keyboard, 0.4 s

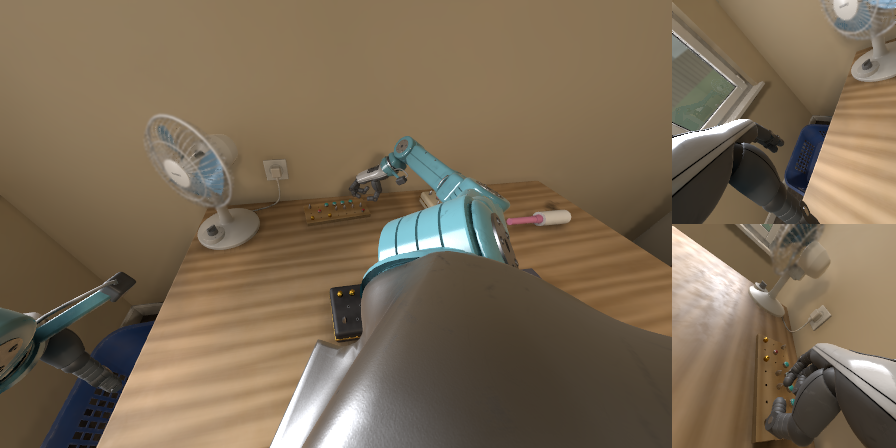R 98 469 653, -6 100 1, -94 -6 33, 10, tips 17 29 106, 17 65 108, 6 43 74. L -335 336 99, 0 100 0, 93 0 -38, 96, tips 15 12 123, 21 -106 124, 4 -106 125. Base. Head -68 42. Camera 562, 0 67 75, 100 0 0

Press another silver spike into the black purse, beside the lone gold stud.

R> d3 f35 w46 e16 x1
